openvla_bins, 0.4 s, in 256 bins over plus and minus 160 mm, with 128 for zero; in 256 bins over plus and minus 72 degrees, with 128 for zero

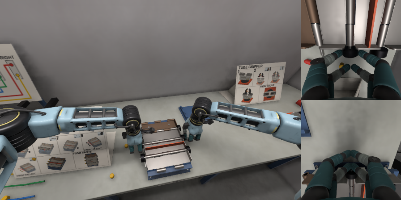R 207 196 578, 0 75 66, 16 65 -74, 0, tips 19 -5 130, 19 6 131, -19 6 130, -19 -5 131. L -71 229 540, 0 75 66, 17 65 -74, 34, tips 18 24 131, 19 -26 132, -19 -8 127, -19 8 126. Base. Camera 590, 0 -75 -66

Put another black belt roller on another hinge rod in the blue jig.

134 127 129 128 128 128 0 128 128 128 128 128 128 128 128 128 128 128 128 120 115 114 129 129 129 93 128 130 128 128 127 128 128 115 132 128 141 132 128 128 128
